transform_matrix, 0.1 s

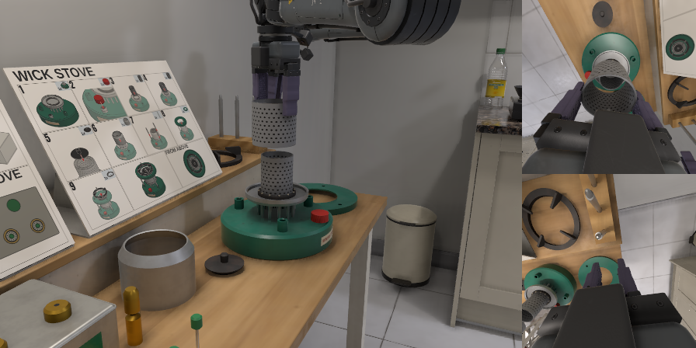R 469 -291 259, 14 1 -99, 7 -100 0, 32. L 285 45 284, 0 0 -100, 90 -44 0, 87. Base. Camera -135 834 400, 48 -83 -27, -87 -50 0
right matrix: 0.988 0.069 0.137 0.469 0.068 -0.998 0.011 -0.291 0.137 -0.002 -0.991 0.259; gripper: 0.032
left matrix: 0.440 0.898 -0.001 0.285 0.898 -0.440 0.004 0.045 0.003 -0.003 -1.000 0.284; gripper: 0.087
base: 0.000 0.000 0.000

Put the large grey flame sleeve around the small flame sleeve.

right matrix: 0.988 0.069 0.136 0.469 0.068 -0.998 0.012 -0.291 0.137 -0.003 -0.991 0.259
left matrix: 0.440 0.898 0.000 0.288 0.898 -0.440 -0.001 0.031 -0.001 0.000 -1.000 0.259; gripper: 0.078
